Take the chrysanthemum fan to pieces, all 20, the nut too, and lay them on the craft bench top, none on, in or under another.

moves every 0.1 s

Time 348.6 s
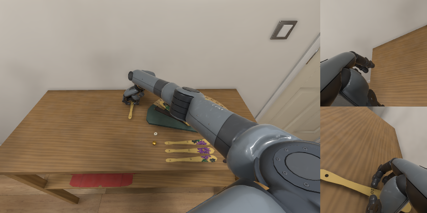C546 R455652399501600500403501522006t517529609i525559609m506544566r487541559e520575325 L378568300501600499542499409096t517513622i529394623m506393625r482393621e380580211 E475546

hold
R501499500e506504502 L500501499
Re514510504 L500506499e500506500
R501499500e519514506 L500511500e500511500
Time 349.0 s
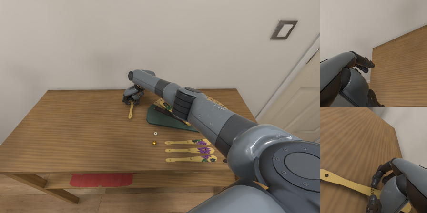C546 R455651399501600500403501523006t517529609i525559609m506544566r487541559e523576326 L378569300501600499542499409096t517513622i529394623m506393625r482393621e380580211 E475546

Re519515506 L500514501e499514501
Re516515506 L500516500e500517501
Re513514505 L500516500e499517500
Re511513504 L500515500e499516500
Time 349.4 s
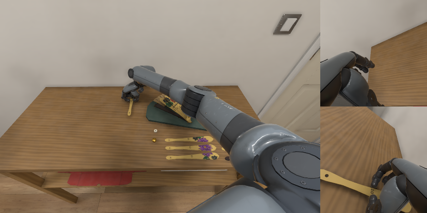C546 R455644399501600500403501522006t517529609i525559609m506544566r487541559e530576328 L378569300501600500542499409096t517513622i529394623m506393625r482393621e380580211 E475546

R500500500e508511503 L500513500e499513501
R500501500e504508502 L501509500e500510500
R501501500 L501505500
hold
